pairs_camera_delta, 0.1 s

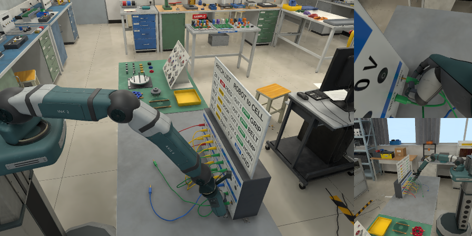R 199 350 931, 46 25 86, 8 95 -31, 2, tips 18 34 107, 19 56 108, 7 45 63. Base. Camera 889, 1 -81 -58

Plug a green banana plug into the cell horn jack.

position x=+8 y=-3 z=+3 rotation rx=+0.5 ry=+0.4 rz=+0.4 grip=-2 thumb thumb_x=+2 thumb_y=+16 thumb_z=-9 index index_x=+3 index_y=-16 index_z=-12 middle middle_x=+0 middle_y=+0 middle_z=+0 | base forward=+0 left=+0 turn_left=+0.0
